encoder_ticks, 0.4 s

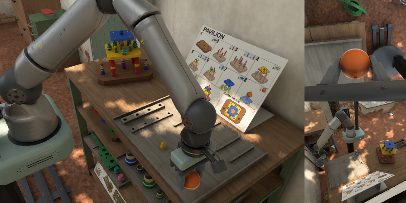R joints 24 44 -44 102 39 51 4, 335 -430 946, 0 1 -100, -100 0 0, 54. Torso joints 572. Base. Camera -2 -743 1533, 46 67 -59, 83 -56 0
2316,2550,1544,3209,2495,2625,2095,54,572,0,0,2048

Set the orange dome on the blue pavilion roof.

2234,2454,1501,3246,2420,2664,2124,46,572,0,0,2048
